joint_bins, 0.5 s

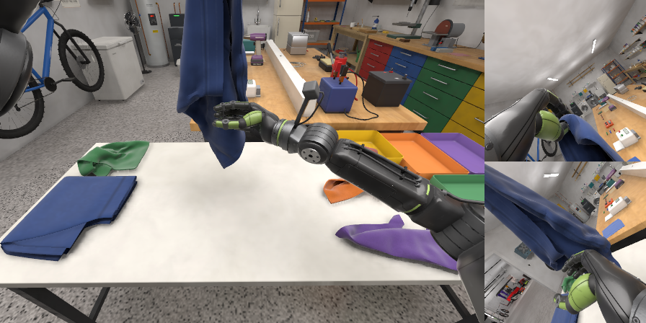R joints 70 35 -64 102 61 -18 105, 543 51 350, -6 100 -1, 100 6 1, 46, tips 15 17 124, 21 77 125, 4 77 125, -13 78 121, -28 80 110. L joints 125 8 -64 53 39 -69 42, 638 57 692, 79 0 -62, -62 0 -79, 0, tips 16 -42 123, 21 -58 125, 4 -56 124, -13 -52 122, -28 -55 109. Torso joints 379. Base. Head 0 38. Camera 110 -1 560, 79 0 -62, 0 -100 0

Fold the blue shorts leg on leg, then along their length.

149 123 103 105 171 147 97 126 128 128 128 128 129 128 128 129 128 128 129 128 128 129 128 128 128 128 128 128 128 128 0 128 128 128 128 128 128 128 128 128 128 128 128 128 128 128 128 128 128 128 128 128
